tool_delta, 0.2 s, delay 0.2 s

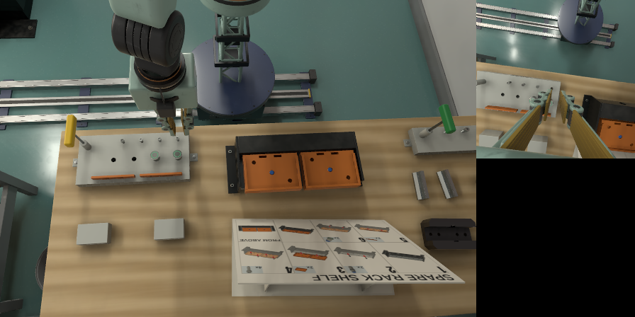R -106 748 338, 2 100 -1, 100 -1 7, 22. Base. Camera 871, 6 94 32, 100 -6 0

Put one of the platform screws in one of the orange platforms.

R507487543501501500500 B500500500
